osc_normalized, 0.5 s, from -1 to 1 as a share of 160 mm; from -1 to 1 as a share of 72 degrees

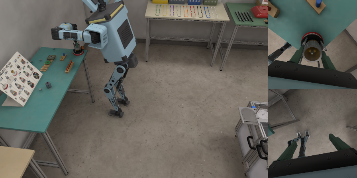R 330 -332 992, 0 1 -100, 0 -100 -1, 110. L 418 35 916, 0 1 -100, 66 -75 0, 59. Base. Camera -827 1626 2107, 25 -67 -70, -94 -34 -2

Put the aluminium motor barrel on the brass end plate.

[0.000, 0.000, 0.000, 0.000, 0.000, 0.000, -1.00, -0.003, 0.002, -0.051, 0.000, 0.000, 0.000, 0.11, 0.000, 0.000, 0.000]
